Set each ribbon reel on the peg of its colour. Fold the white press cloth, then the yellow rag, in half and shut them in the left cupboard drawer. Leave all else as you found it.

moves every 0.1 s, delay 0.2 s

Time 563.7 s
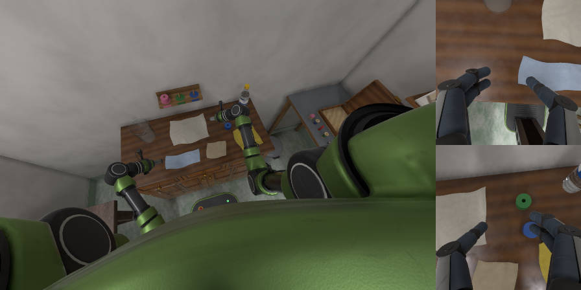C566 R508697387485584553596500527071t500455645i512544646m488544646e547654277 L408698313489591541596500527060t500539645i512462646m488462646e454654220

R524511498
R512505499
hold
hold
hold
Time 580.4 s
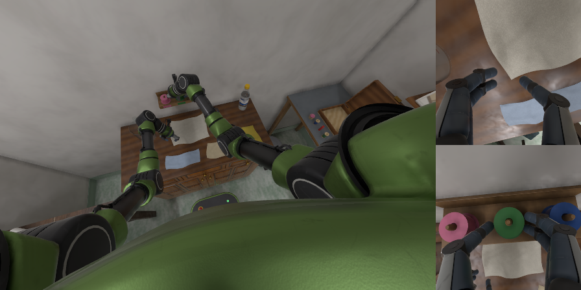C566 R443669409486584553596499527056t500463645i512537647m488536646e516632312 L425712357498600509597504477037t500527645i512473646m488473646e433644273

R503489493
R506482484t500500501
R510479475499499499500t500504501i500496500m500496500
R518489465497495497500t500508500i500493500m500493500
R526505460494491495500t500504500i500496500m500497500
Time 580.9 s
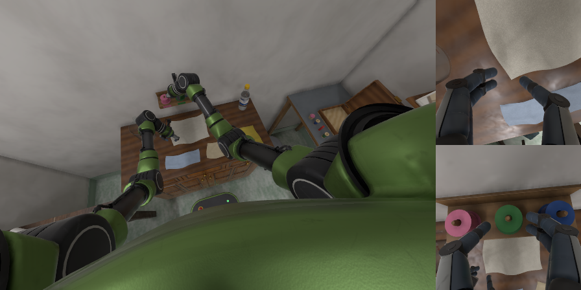C566 R444665405486584553596499527058t500462645i512537647m488537646e517634309 L425712357498600509597504477037t500527645i512473646m488473646e433644273

R535528461491487493500t500503500i500497500m500498500
R542546464488483491500t500505500i500495500m500495500
R546558467486480489500m500495500
R547564469485478488500i500495500
R546566470484478488500t500503500
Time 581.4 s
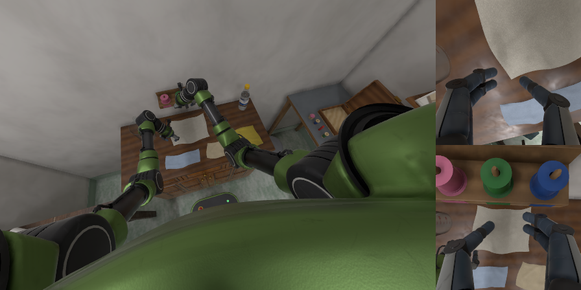C566 R457676390486591540589494544043t500470645i512530647m488530646e525641303 L425712357498600509597504477037t500527645i512473646m488473646e432644274

R546566470484478488500t500509498i500493499m500494499
R545564472485479488500t500502500i500498500m500498500
R542560473486480489500t500498500i500501500
R534549478488483491500i500502500
R525536483491488493500
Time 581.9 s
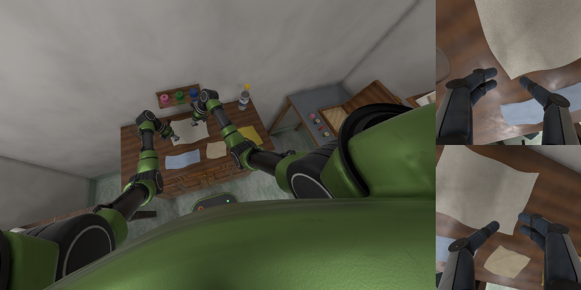C566 R475702378493598517571493570034t500475645i512525646m488526646e530643303 L425712357498600509597504477037t500527645i512473646m488473646e432644273

R515521490495493496500
hold
R504503497499498499500
hold
hold
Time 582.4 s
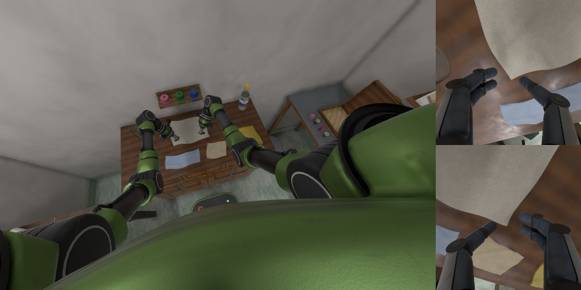C566 R482712374498600509562495578038t500472645i512527646m488526646e530642305 L425712357498600509597504477037t500527645i512473646m488473646e432644273

hold
hold
hold
R500499499
R499499499 L501499500
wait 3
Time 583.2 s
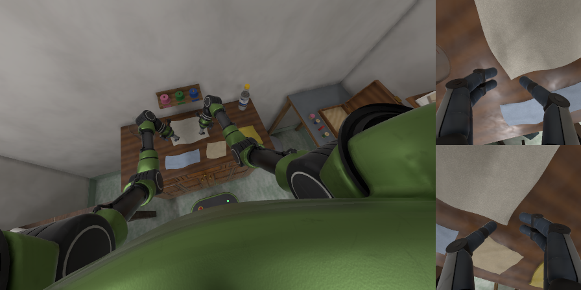C566 R482712374498600508562495578038t500472645i512527646m488526646e530641305 L425712357498600509597504477037t500527645i512473646m488473646e432644274

R501503499499500499500 L501503499498500500500
R501508500497500499500 L501508499497500500500
R501515500496501498500 L501515499495500500500
R500520500495501498500 L501520500494500500500
R500522499496500498500 L501522500495500500500
R500520499497500498500t500503500i500496500m500497500 L501520499496500500500t500496500i500503500m500503500
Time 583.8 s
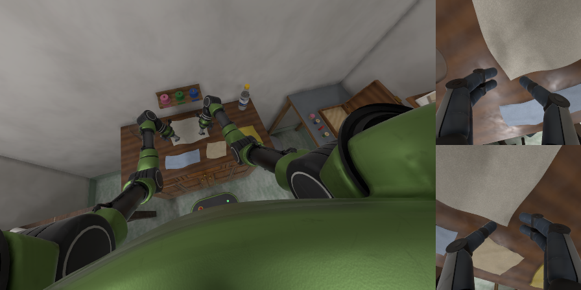C566 R482715374499600505562496578038t500472645i512527646m488526646e528639309 L425715358498600505597503477037t500527645i512473646m488473646e432642277

R501515498t500504500m500496500 L501516498t500495500
R501510498i500496500m500496500 L501510498i500504500m500504500
R500505498t500504500i500496500m500496500 L502505499t500495500i500504500m500504500
R499503498t500504500i500496500m500496500 L503503499i500504501m500504501
R498503498i500496500m500496500 L503503500t500496501i500504501m500504501
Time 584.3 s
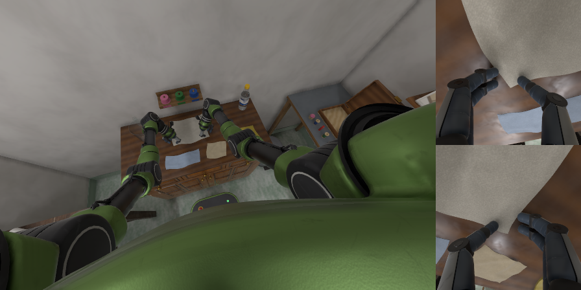C566 R482722374501600502562498578031t500475645i512523646m488523646e526635313 L426722358498600500597502477030t500523645i512477646m488477646e431640281

R497503499t500503500i500496500m500496500 L503503500t500496500i500504500m500504500
R497503499t500503500i500496500m500496500 L503503501500500500500t500496501i500505500m500505500
R497503498t500503501i500496500m500496500 L504503500t500496500i500505500m500505500
R497503498i500496500m500496500 L504503500t500496500i500505500m500505500
R497502498t500502501i500496500m500496500 L504503500t500496500i500505500m500505500
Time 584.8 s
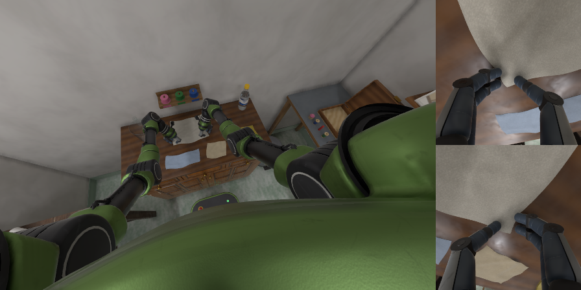C566 R480722374501600502562498578020t500480644i512517646m488517646e525635315 L427722358498600500597502477018t500517645i512482647m488482647e431639283

R497503498t500503501i500496500m500496500 L504503500t500496501i500505500m500505500
R497503498t500503501i500496500m500496500 L505503500t500497501i500504500m500505500
R497503498t500503501i500496500m500496500 L505503500t500497501i500504500m500505500
R497503498t500503501i500496500m500496500 L504503500t500496501i500504501m500505500
Rt500503501i500496500m500496500 L503503500t500497501i500504501m500505500
